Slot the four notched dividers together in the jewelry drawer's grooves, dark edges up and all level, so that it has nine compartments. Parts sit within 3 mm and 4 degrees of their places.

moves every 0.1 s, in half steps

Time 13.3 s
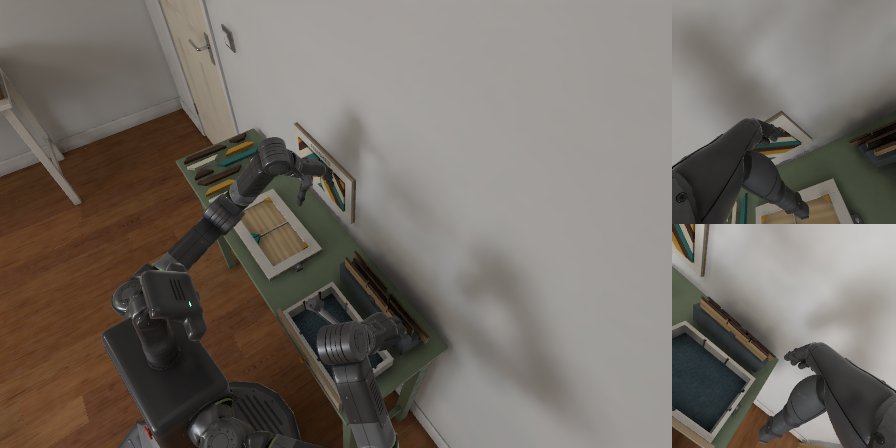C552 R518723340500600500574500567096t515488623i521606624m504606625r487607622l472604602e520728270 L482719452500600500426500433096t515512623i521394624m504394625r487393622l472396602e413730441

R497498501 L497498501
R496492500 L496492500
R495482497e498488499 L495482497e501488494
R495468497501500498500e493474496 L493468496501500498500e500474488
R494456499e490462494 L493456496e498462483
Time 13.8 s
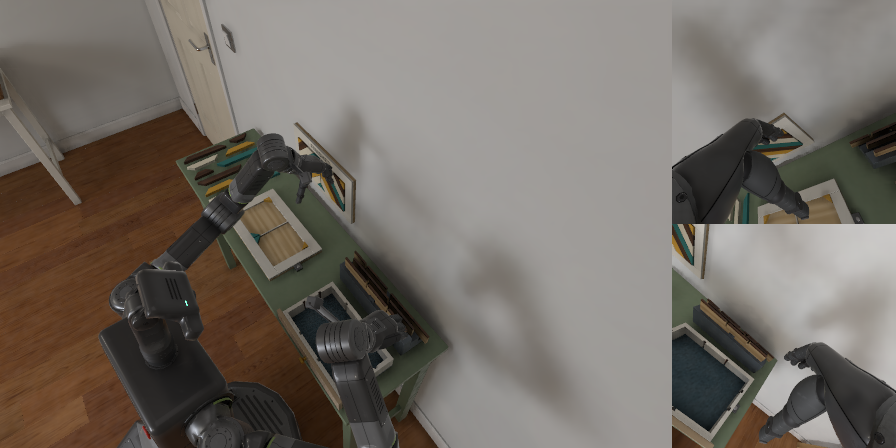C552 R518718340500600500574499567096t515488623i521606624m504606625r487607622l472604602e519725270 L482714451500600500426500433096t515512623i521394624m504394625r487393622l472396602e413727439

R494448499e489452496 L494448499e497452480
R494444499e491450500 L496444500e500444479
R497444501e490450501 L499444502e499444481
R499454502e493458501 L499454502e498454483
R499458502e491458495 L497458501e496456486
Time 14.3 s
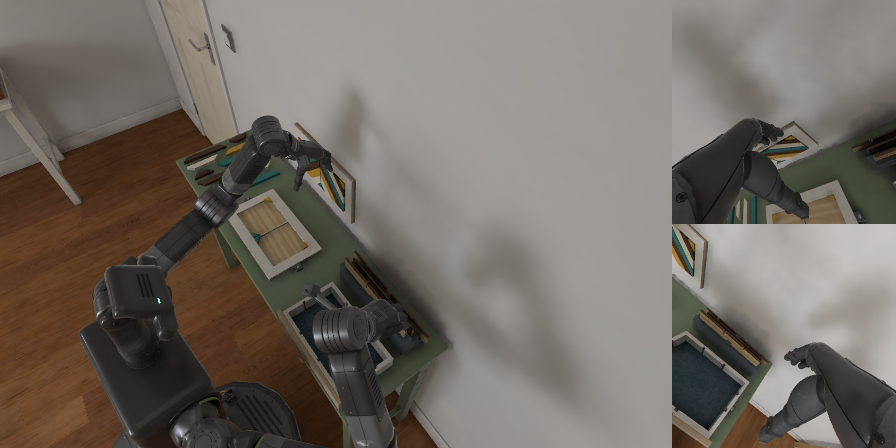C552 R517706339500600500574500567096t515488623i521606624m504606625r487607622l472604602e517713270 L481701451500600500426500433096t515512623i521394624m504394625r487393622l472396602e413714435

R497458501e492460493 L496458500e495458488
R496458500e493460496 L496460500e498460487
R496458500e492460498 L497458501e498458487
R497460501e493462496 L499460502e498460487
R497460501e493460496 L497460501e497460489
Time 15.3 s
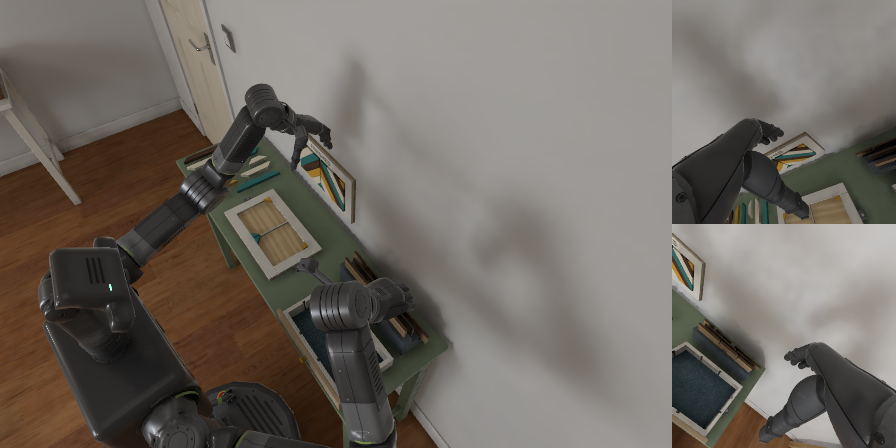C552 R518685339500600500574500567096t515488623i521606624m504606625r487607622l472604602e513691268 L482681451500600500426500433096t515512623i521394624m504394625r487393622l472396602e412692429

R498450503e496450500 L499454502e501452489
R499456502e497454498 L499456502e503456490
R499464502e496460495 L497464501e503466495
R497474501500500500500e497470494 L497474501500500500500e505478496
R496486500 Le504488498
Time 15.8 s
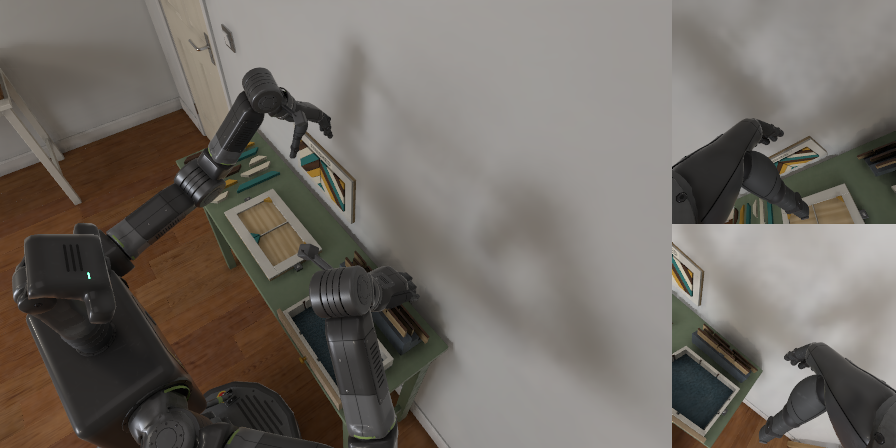C552 R518676340500600500574500567096t515488623i521606624m504606625r487607622l472604602e512681267 L482672452500600500426500433096t515512623i521394624m504394625r487393622l472396602e412683427

hold
hold
hold
hold
hold
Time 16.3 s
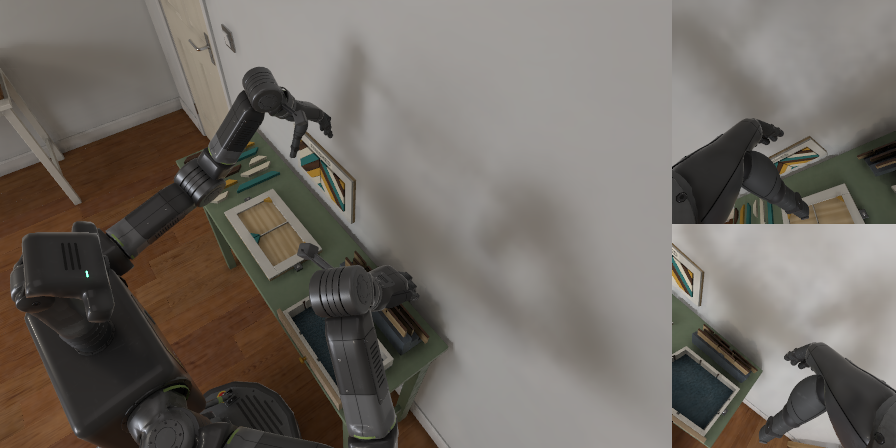C552 R518676340500600500574500567096t515488623i521606624m504606625r487607622l472604602e512680266 L482672452500600500426500433096t515512623i521394624m504394625r487393622l472396602e412682427

L480512503501500498500
L465532505502500497500e466542531
L447554512502500497500
L435566514503500495500
L428576514506500494500e420582544
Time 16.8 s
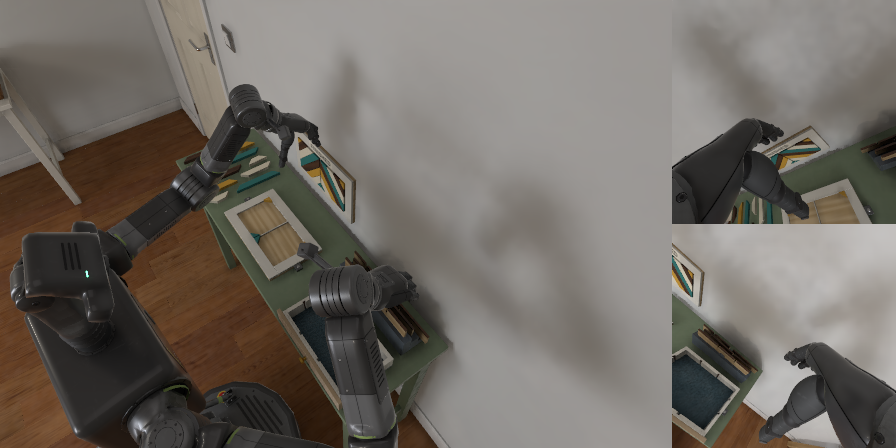C552 R518676340500600500574500567096t515488623i521606624m504606625r487607622l472604602e512680266 L472684454504600503426505433096t515512623i521394624m504394625r487393622l472396602e404694434

L425580515506500494500e394566550
L423582514505500496500e377552547
L423582514503500495500e381556531
L426582513503500495500
L426580513504500493500
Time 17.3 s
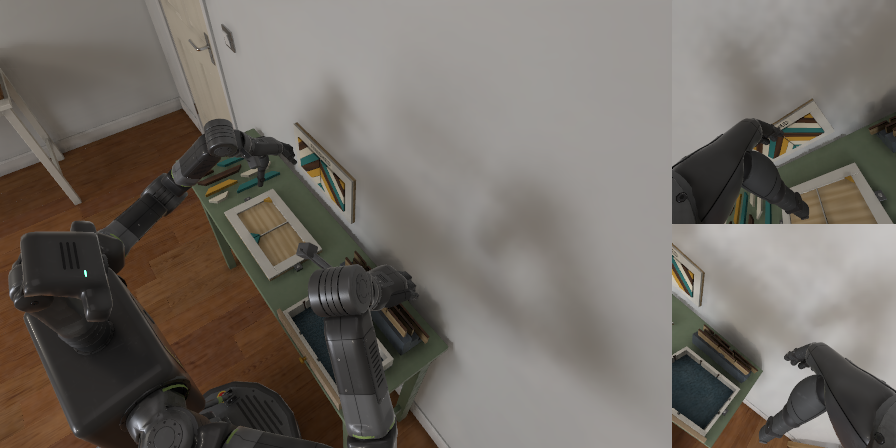C552 R518676340500600500574500567096t515488623i521606624m504606625r487607622l472604602e512680266 L454705458509599508426512433096t515512623i521394624m504394625r487393622l472396602e376711443

L426582513504500493500
L425582515506500494500
L425582515505500496500
L426580513505500496500e388542471
R498498499 L426582513506500494500e384536462
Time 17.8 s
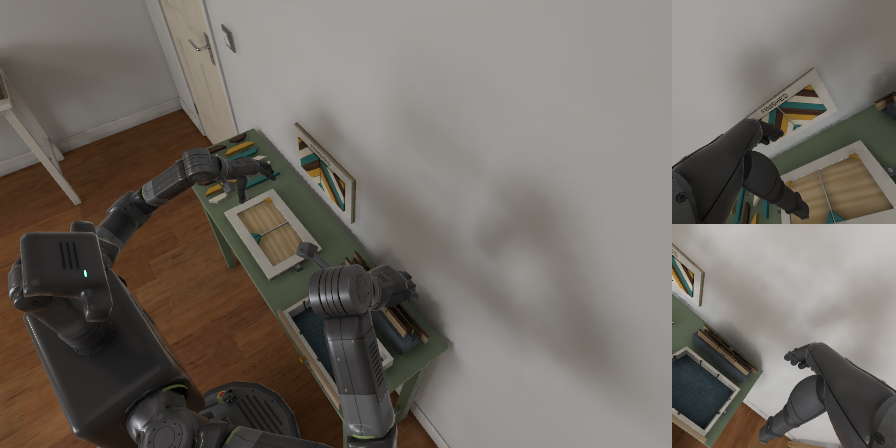C552 R518676340500600500574500567096t515488623i521606624m504606625r487607622l472604602e512680266 L435726462514598512427519434096t515512623i521394624m504394625r487393622l472396602e347725439

L426582513506500494500
L430578513505500496500
L437570510505500496500
L450554506
L465540505502500497500
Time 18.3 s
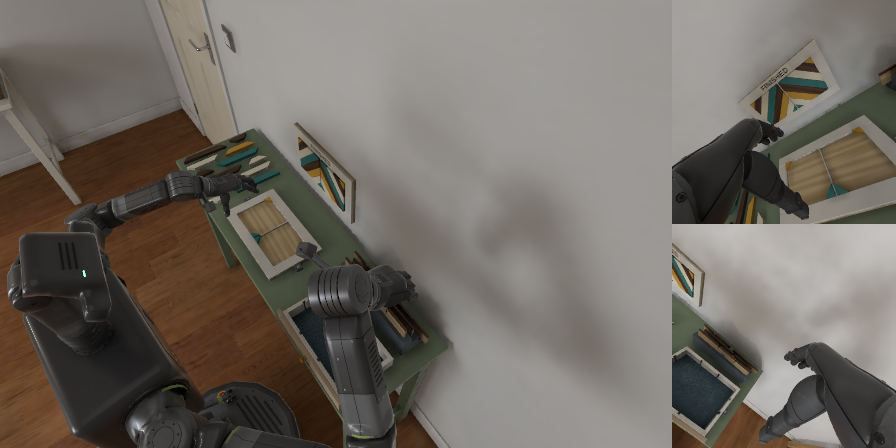C552 R517676340500600500574500567096t515488623i521606624m504606625r487607622l472604602e512680266 L421743465518597516428524435096t515512623i521394624m504394625r487393622l472396602e320726429

L476528505
L482522504501500498500
L490510501
hold
hold
hold
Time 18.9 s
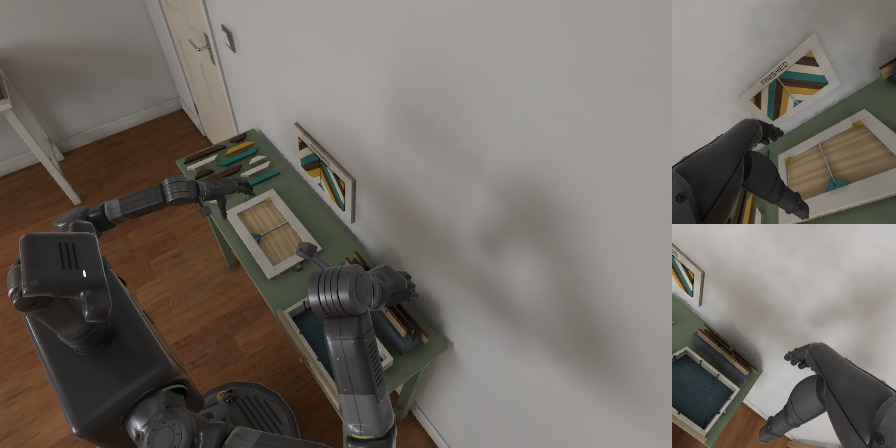C552 R517676340500600500574500567096t515488623i521606624m504606625r487607622l472604602e512680266 L417748466519597517428526435096t515512623i521394624m504394625r487393622l472396602e315725426

hold
hold
R499500502501500503500
R495504509506502506500
R493506517511504509500
R489510524514504512500e500508496
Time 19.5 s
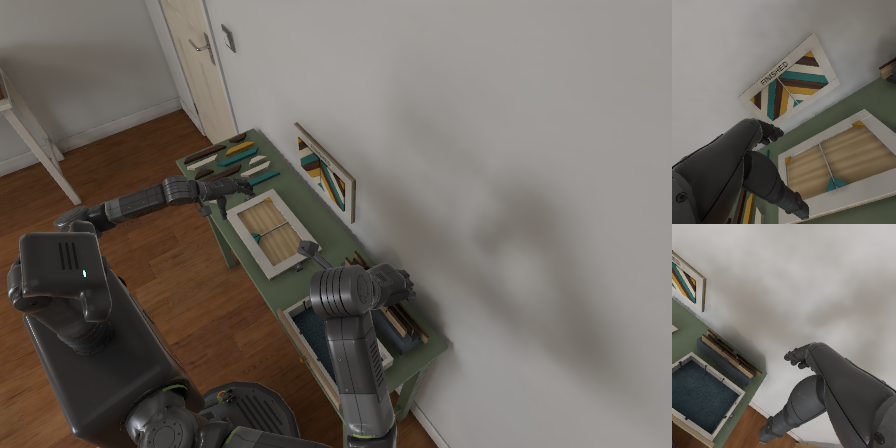C552 R516677343496600505576500565096t515488623i521606624m504606625r487607622l472604602e512681267 L417748466519597517428526435096t515512623i521394624m504394625r487393622l472396602e315725426

R485512531518506517500e500508496
R480514535522508522500e499512493
R475514541525508528500e499514493
R470514545529510535500e499516493
R466512547530512540500e499514490
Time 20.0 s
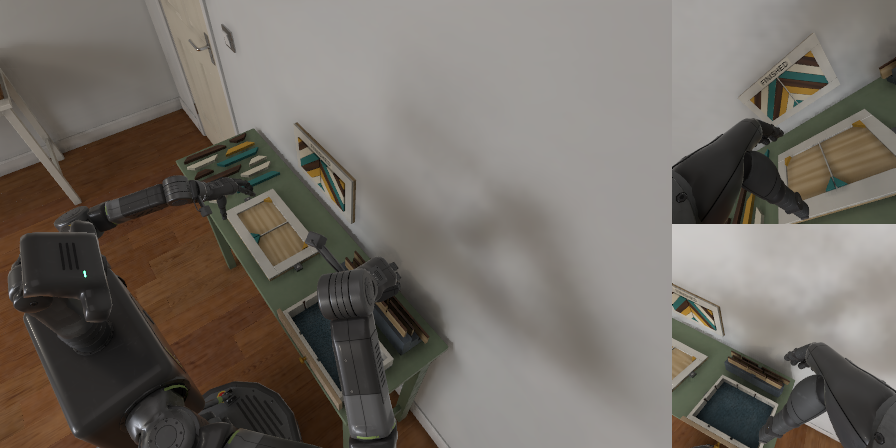C552 R509681354474593527580505560096t515488623i521606624m504606625r487607622l472604602e512684265 L417748466519597517428526435096t515512623i521394624m504394625r487393622l472396602e315725426

R461512549532516548500e499518490
R457508551533518555500e499522490
R454506552533520563500e498522487
R454498550531520571500e497520485
R454494545531522580500e496524486
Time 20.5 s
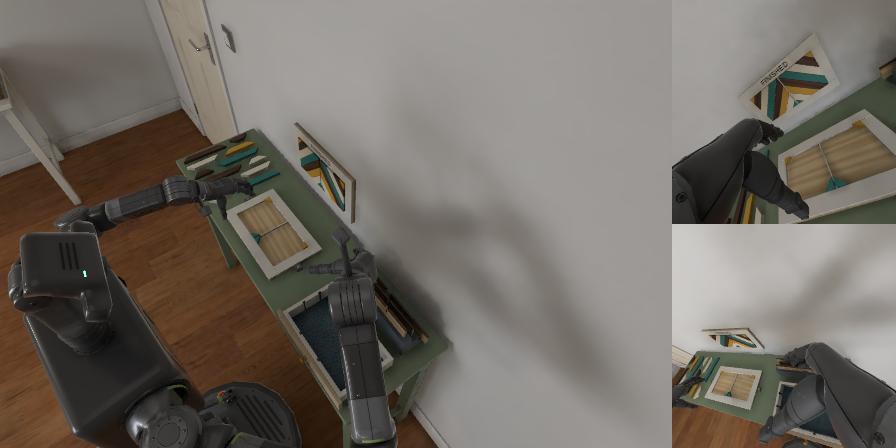C552 R497681368440557556579532552096t515488623i521606624m504606625r487607622l472604602e512689263 L417747466519597517428526435096t515512623i521394624m504394625r487393622l472396602e315725426

R458486541529524587500e496528486
R463482537526526595500e495528481
R471476532524524603500e494524483
R477472528521524613500e494526483
R489468524519522621500e494528487
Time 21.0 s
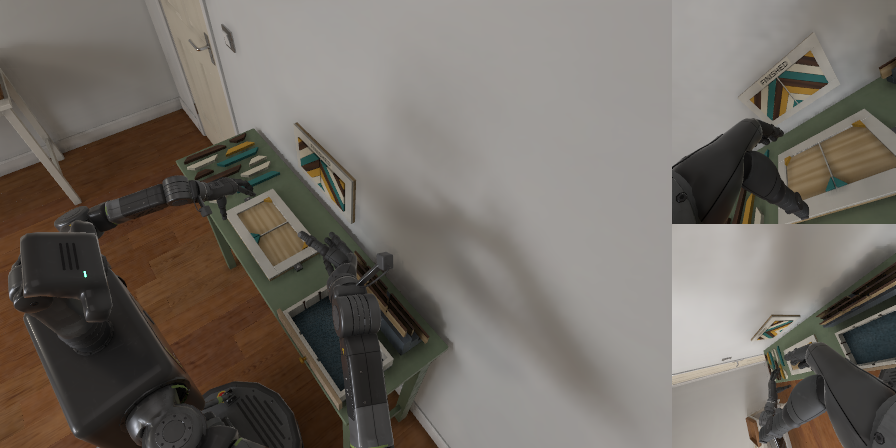C552 R489673378436483575538578550096t515488623i521606624m504606625r487607622l472604602e511695259 L417748466519597517428526435096t515512623i521394624m504394625r487393622l472396602e315725426

R501464519515520628500e494522487
R514466515514516634500e494520490
R528470511512512638500e495520493
R541480509510510644500
R551490508510508644500
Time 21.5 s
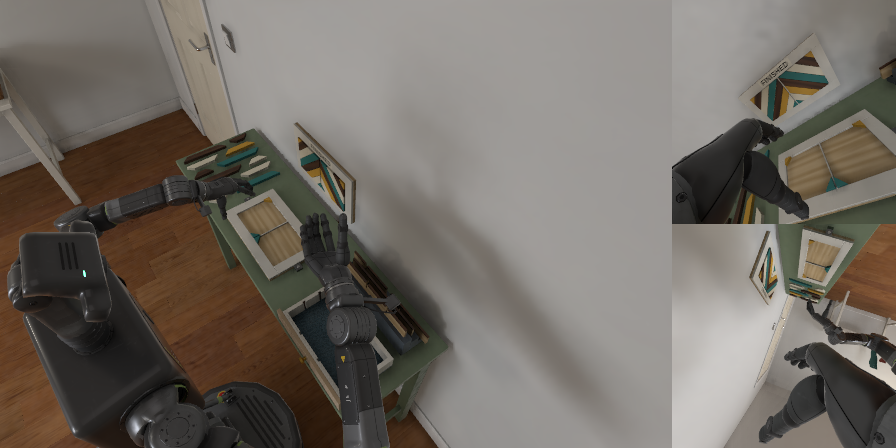C552 R497663382505434575450563559096t515488623i521606624m504606625r487607622l472604602e509700257 L417747466519597517428526435096t515512623i521394624m504394625r487393622l472396602e315725426

R560508508510508644500
R565524507511508639500
R568544506508510636500e500520509
R566566505507512633500e500516509
R559584501507516630500e499516513
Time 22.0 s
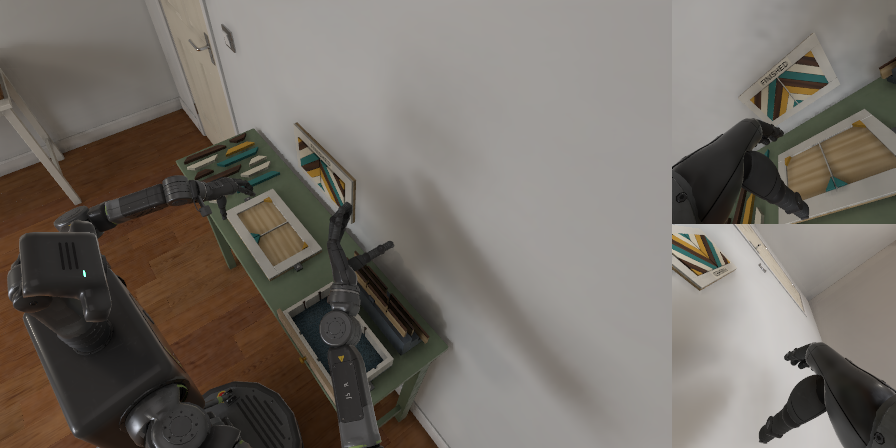C552 R516676383572480567430474567096t515488623i521606624m504606625r487607622l472604602e509705259 L417747466519597517428526435096t515512623i521394624m504394625r487393622l472396602e315725426

R550598496503520624500e500518509
R539614492502524618500e500520509
R524616486499528607500e500514512
R512620479497530602500e499514511
R503616474494532591500e499514511
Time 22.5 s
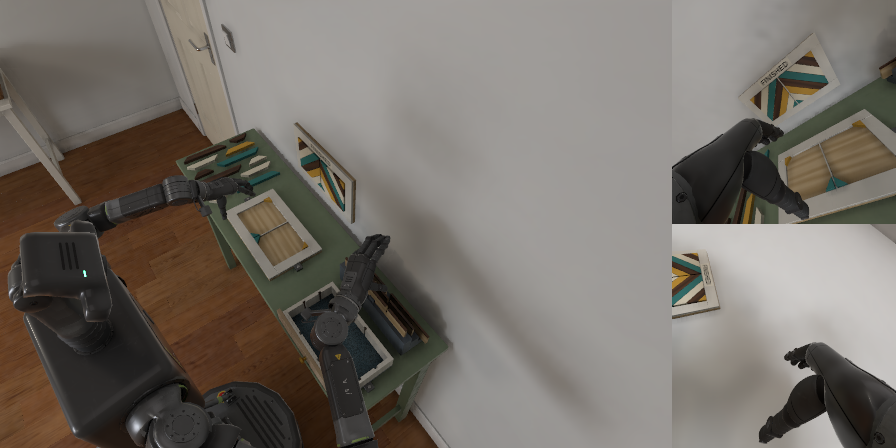C552 R524708380568554549498434575096t515488623i521606624m504606625r487607622l472604602e509710261 L417747466519597517428526435096t515512623i521394624m504394625r487393622l472396602e315725426

R494612469492532583500e498514508
R485604466491532573500e498512508
R479592465490532563500e500510504
R477582464488530553500e499510511
R476572466488528546500e501508507
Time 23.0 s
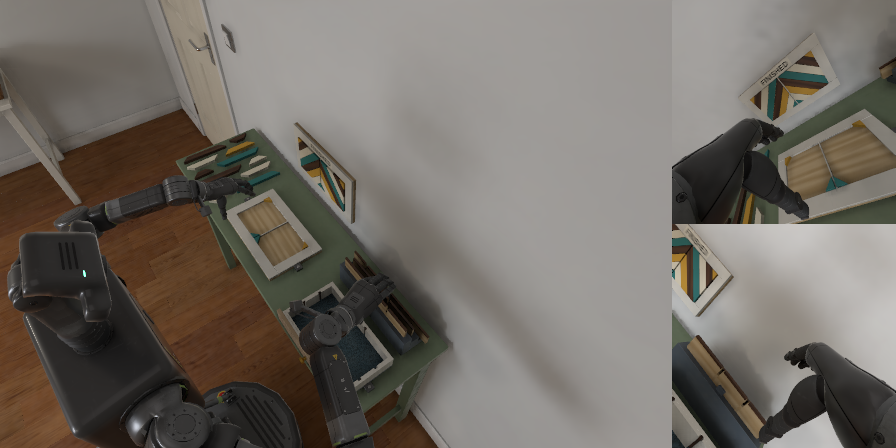C552 R518734371537588529552454572096t515488623i521606624m504606625r487607622l472604602e508713262 L417748466519597517428526435096t515512623i521394624m504394625r487393622l472396602e315725426

R478560467490526538500e499506506
R479544472490520529500
R482534476492516523500
R486526480493512517500
R491516488494508510500
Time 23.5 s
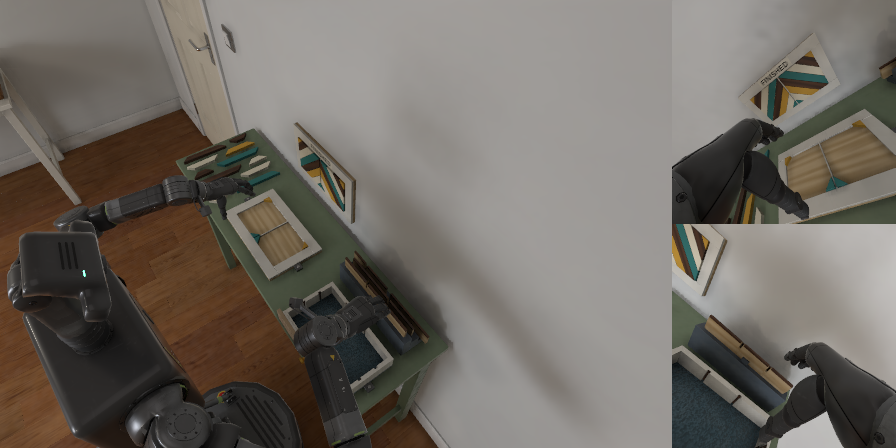C552 R513744364520596518571473565096t515488623i521606624m504606625r487607622l472604602e508715263 L417748466519597517428526435096t515512623i521394624m504394625r487393622l472396602e315725426

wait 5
R501498498
hold
R502498497
hold
hold
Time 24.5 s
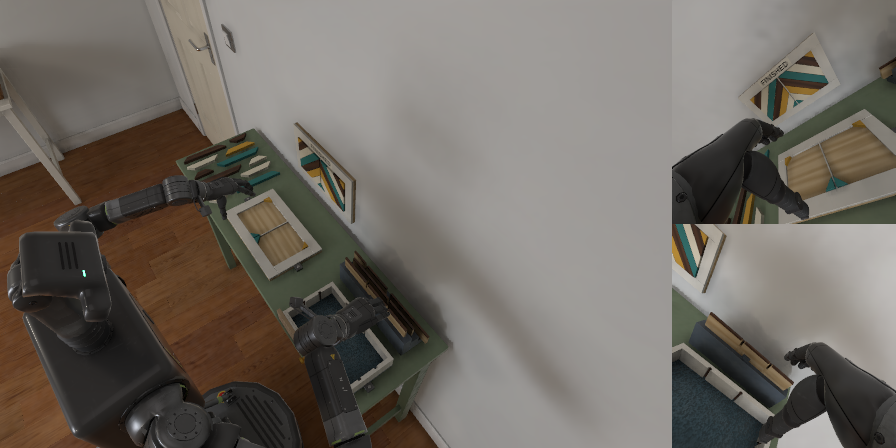C552 R513745364520597517572474565096t515488623i521606624m504606625r487607622l472604602e508715263 L417748466519597517428526435096t515512623i521394624m504394625r487393622l472396602e315725426

hold
B501498498
B508491491
L501498498 B519479479
B529468467
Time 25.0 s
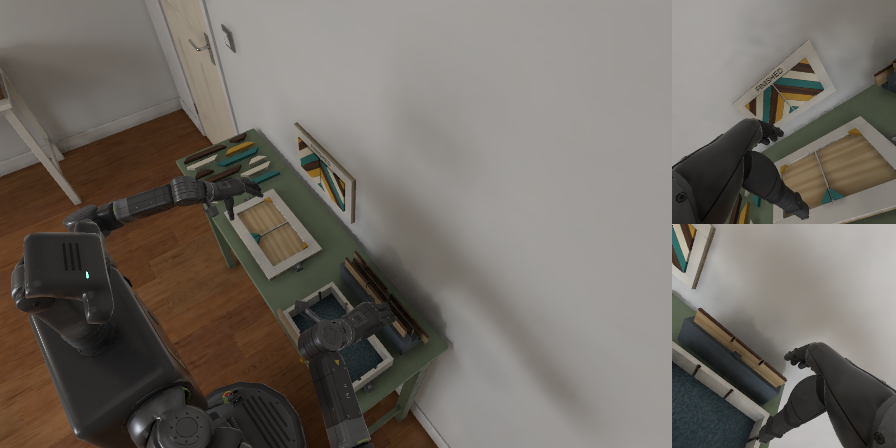C552 R519744358521596516574473562096t515488623i521606624m504606625r487607622l472604602e511715260 L427747464521596516426526438096t515512623i521394624m504394625r487393622l472396602e323725427

R519506499501500503500 B532463462
B530466464
B523474473
R484492502 B512487487
hold
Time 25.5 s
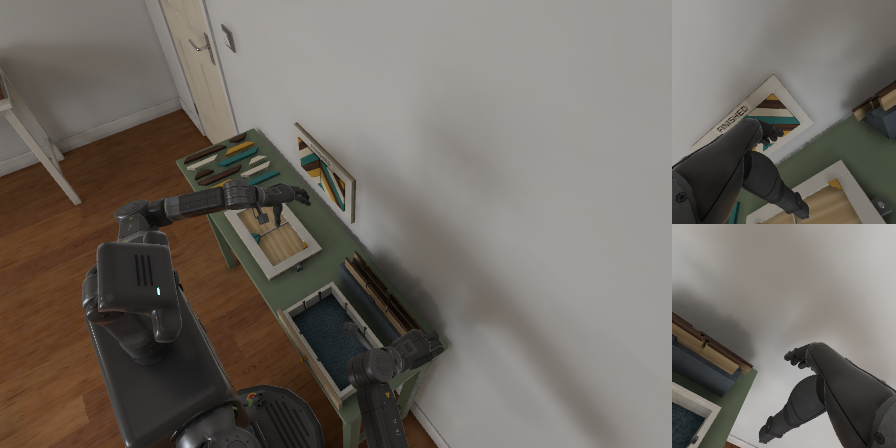C552 R543745343521597515580474555096t515488623i521606624m504606625r487607622l472604602e523715245 L461747457521597514420525445096t515512623i521394624m504394625r487393622l472396602e353725431

hold
hold
hold
hold
hold
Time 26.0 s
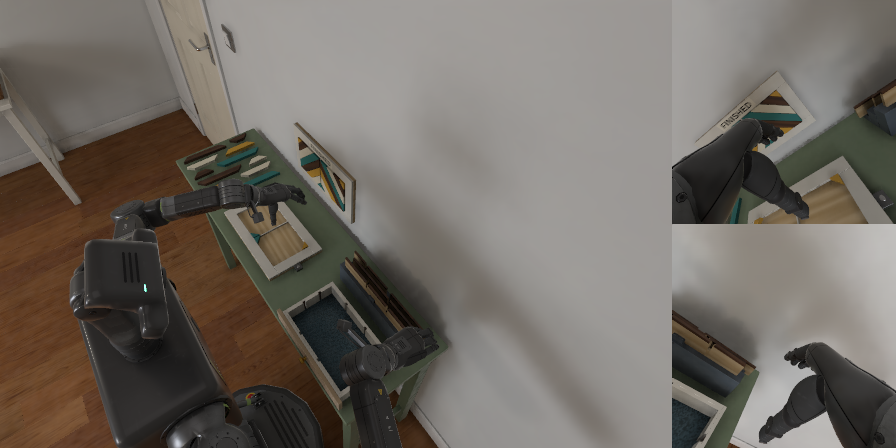C552 R540745345522597515579474555096t515488623i521606624m504606625r487607622l472604602e523715245 L459748458521597514421526445096t515512623i521394624m504394625r487393622l472396602e352725432

hold
hold
hold
hold
E504507
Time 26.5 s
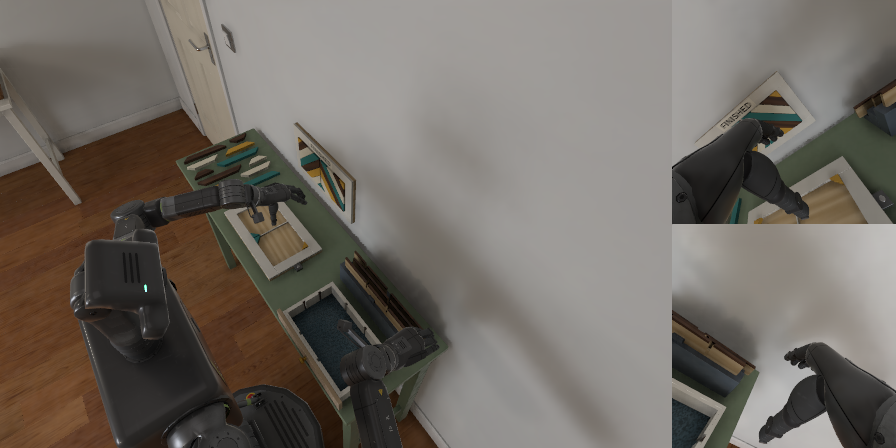C552 R540745344522597515579474555096t515488623i521606624m504606625r487607622l472604602e523715245 L459748458521597514421526445096t515512623i521394624m504394625r487393622l472396602e352725431

E516529
E533558
E546580
E547582
E535561
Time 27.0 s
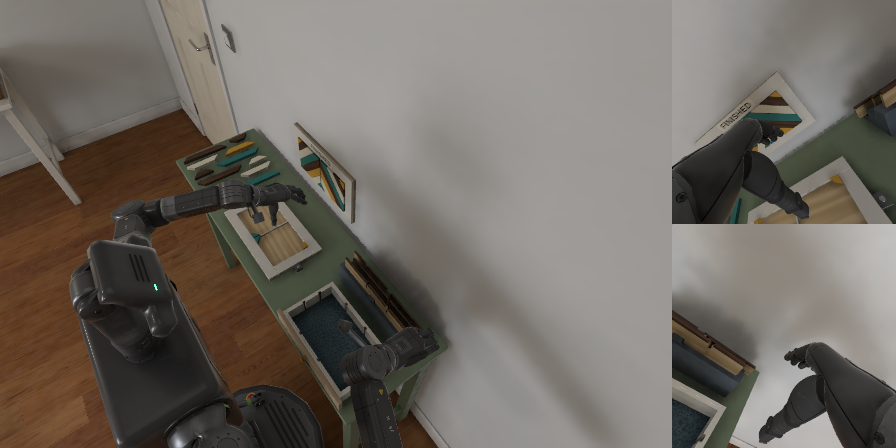C552 R540745344521597515579474555096t515488623i521606624m504606625r487607622l472604602e523715245 L459748458521597514421526445096t515512623i521394624m504394625r487393622l472396602e352725431

hold
hold
hold
hold
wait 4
Ri501500500m501500500r500484501l500495503
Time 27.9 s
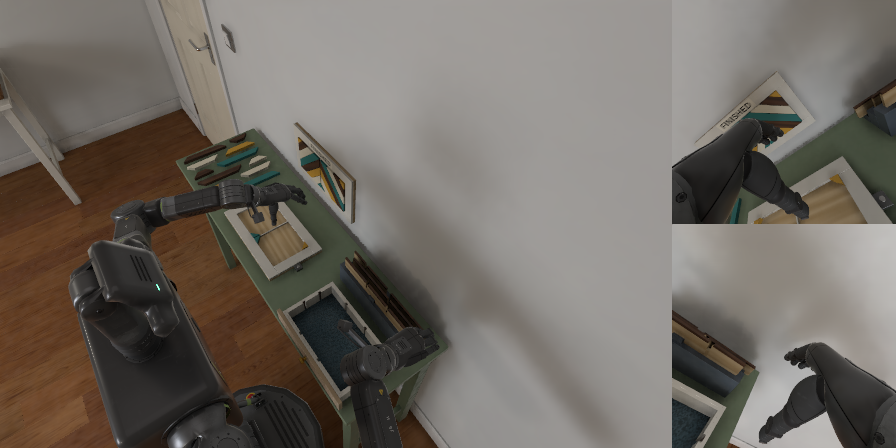C552 R540745344521597515579474555096t515488623i521606624m504606625r487607622l472604602e523715245 L459748458521597514421526445096t515512623i521394624m504394625r487393622l472396602e352725431

Ri502500500r500456492l502471507
Ri502500500m502500500r502438465l507442492
Rr503452448l507441463
Rr502478458l504466452
Rl501493467
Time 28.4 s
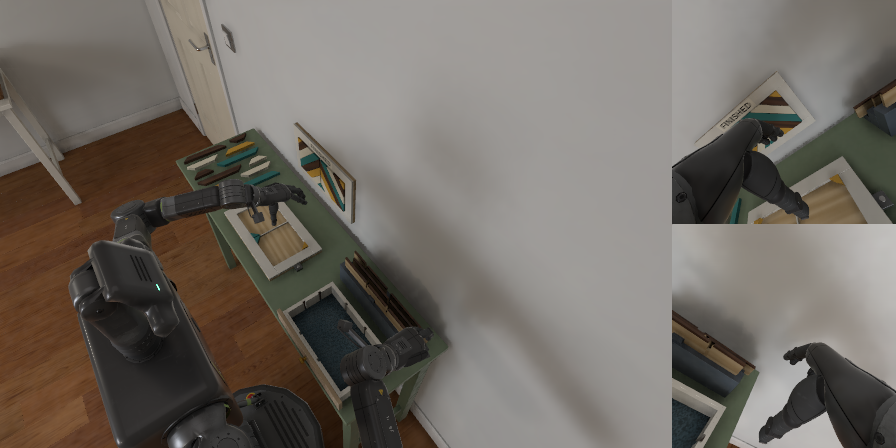C552 R540745344521597515579474555096t515488623i523606624m506606625r490540574l479537573e523715245 L459748458521597514421526445096t515512623i521394624m504394625r487393622l472396602e352725431

Rl501501489
Rr500500498l501500498
Rr500500498l500500498
Rl500500498 Li501500500m501500500r500516501l500505502
Rr500500498 Li502500500r500543492l502529507
Rl500501499 Li502500500m502500500r502562465l506558491
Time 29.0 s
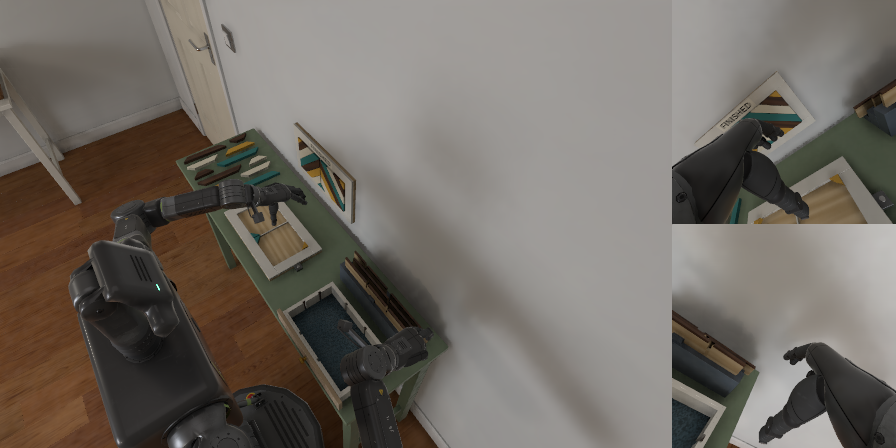C552 R540745344521597515579474555096t515488623i523606624m506606625r490539568l479538560e523715245 L459748458521597514421526445096t515512623i522395624m505394625r487413622l472405606e352725431

Rr500501499 Lr503548448l507558463
Rr500501499 Ll505533455
Ll501507467
Ll500500489
Rt500502500i501495501m500498500 Lr500499495l500500495
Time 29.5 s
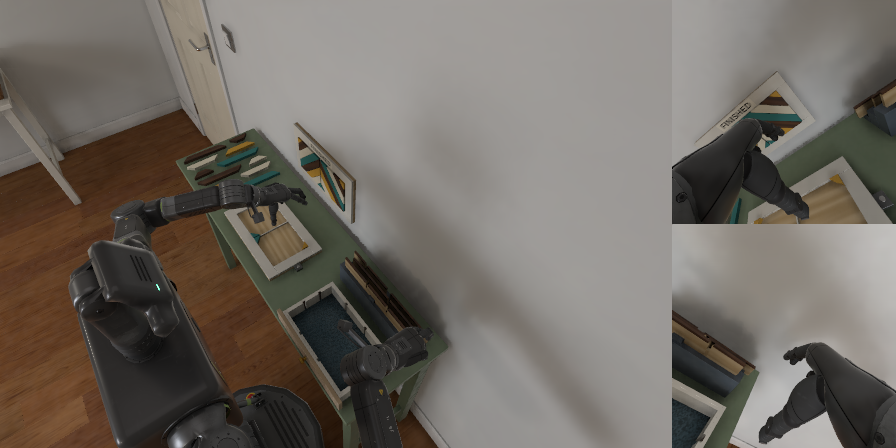C552 R540745344521597515579474555096t515488623i523606624m506606625r490540567l478539559e523715245 L459748458521597514421526445096t515512623i523394624m506394625r490461570l479461562e352725431

R495500514499500502500t500507501i501490501m500493500
R486500534498500503500t500512501i500486501m500488500
R475502563497500505500t500514501i500488500m500488500
R468504585495500507500t500511500i500489500m500488500
R463506599495500507500t500510500i500489500m500488500
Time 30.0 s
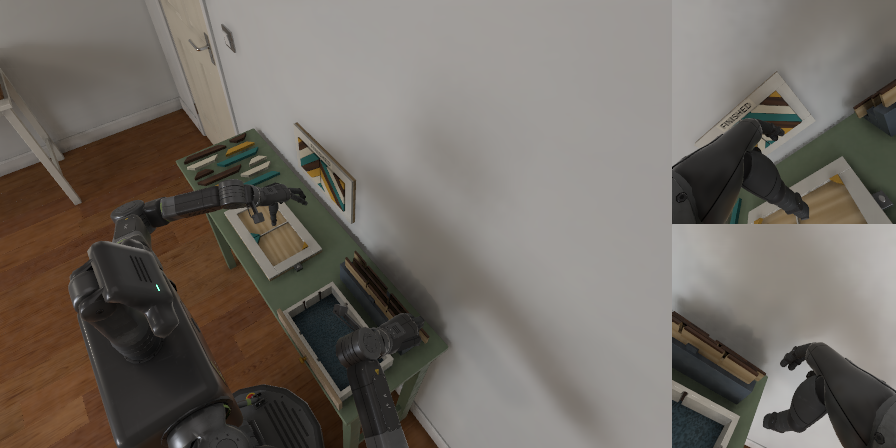C552 R536745355518598512580478556071t515503624i524588625m506592625r490540567l478539559e526719259 L459747458521597514421526445096t515512623i523394624m506394625r490460566l478461560e352725431

R461504602495502507500t500511500i500488500m500488500e506514624
R459504601494502508500t500513500i500488500m500488500e499506624
R459502601494500508500t500511500i500488500m500488500e491500621
R462504600495500507500t500510500i500487500m500488500e481502614
R463506599497500508500t500509500i500494500m500488500e473500608
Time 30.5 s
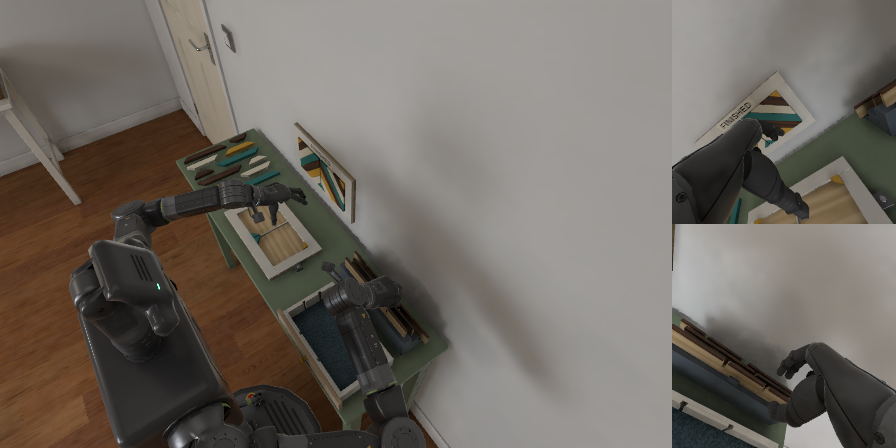C552 R526747381512599507582486556036t515519624i524569626m506573625r490540567l478539559e525721290 L459748458521597514421526445096t515512623i523394624m506394625r490460566l478461560e352725432

R475520578498502506500t500510500i500495500m500495500e474504582
R491536552498500503500t500503500m500495500
R503542524t500504500
R506532509t500502499i500498499m500498499r500500499
R507522500t500501500i500499500m500499500
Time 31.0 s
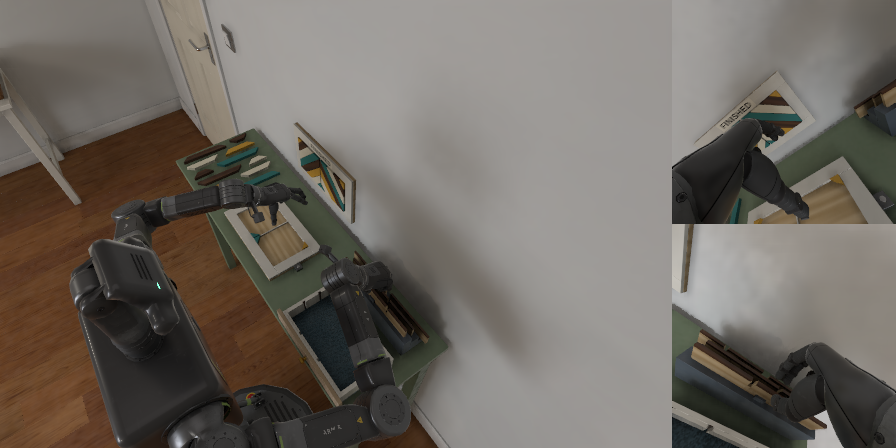C552 R523755394509600505582490556021t515528624i524564625m506564625r490540566l478539559e520723302 L459748458521597514421526445096t515512623i523394624m506394625r490460566l478461560e353725432

R504514501t500502500i500499500m500499500
Rt500504499i500498499m500498499r500501498l501500498
Rt500501500i500501500m501500500r500501500l501500500
R500498497i500501500m500501500r500500501
Rm500501501
hold
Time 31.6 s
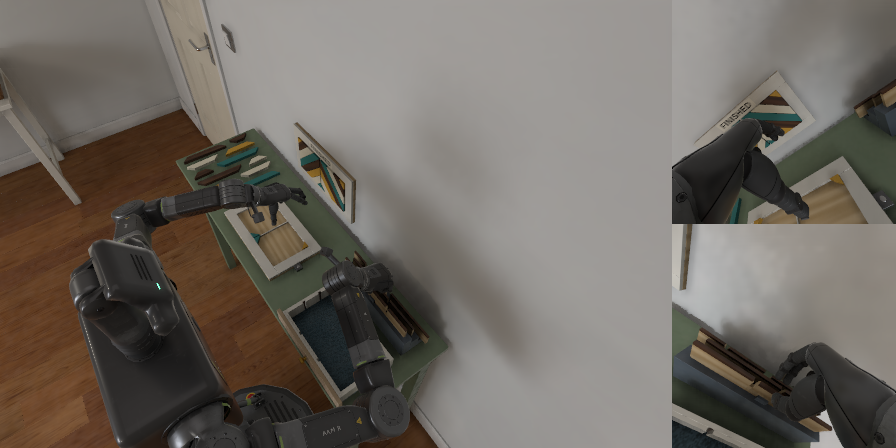C552 R524757395509599505582490556019t515530624i524563625m506564625r490540566l479539559e520724302 L459748458521597514421526445096t515512623i523394624m506394625r490460566l478461560e353725432

hold
hold
hold
hold
R499498494
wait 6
R500510500
